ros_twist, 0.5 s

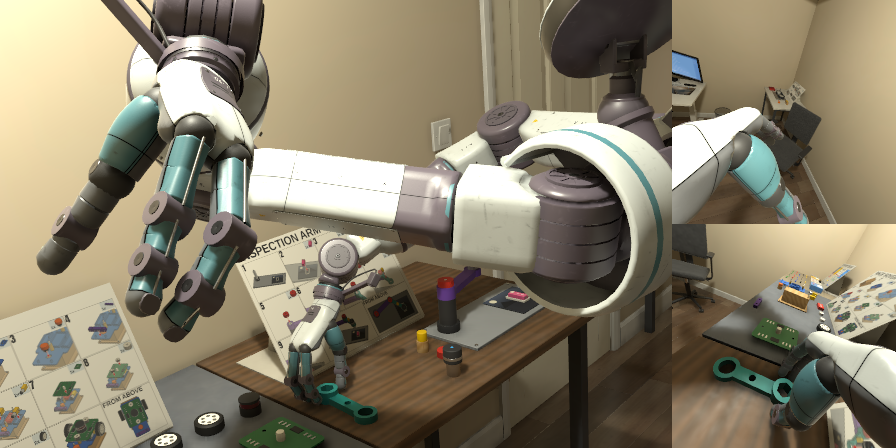R 616 249 25, -20 -1 -98, -7 100 0, 49, tips 22 24 153, 33 93 155, 9 95 154. L -48 818 583, -8 71 -70, 99 10 0, 119, tips 21 14 152, 30 -130 154, 6 -130 154. Base. Camera -489 946 720, 79 -55 -27, -59 -80 -10

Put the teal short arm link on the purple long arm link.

right_twist: {linear: {x: 0.000, y: -0.001, z: -0.002}, angular: {x: 0.00, y: 0.00, z: 0.00}}
right_gripper: {position: 0.042}
right_thumb: {thumb_x: 0.000, thumb_y: 0.012, thumb_z: 0.000}
right_index: {index_x: 0.001, index_y: -0.010, index_z: -0.001}
right_middle: {middle_x: 0.000, middle_y: -0.009, middle_z: 0.000}
left_twist: {linear: {x: 0.000, y: 0.000, z: 0.000}, angular: {x: 0.00, y: 0.00, z: 0.00}}
left_gripper: {position: 0.119}
left_thumb: {thumb_x: 0.000, thumb_y: 0.000, thumb_z: 0.000}
left_index: {index_x: 0.000, index_y: 0.000, index_z: 0.000}
left_middle: {middle_x: 0.000, middle_y: 0.000, middle_z: 0.000}
cmd_vel: {linear: {x: 0.000, y: 0.000}, angular: {z: 0.000}}
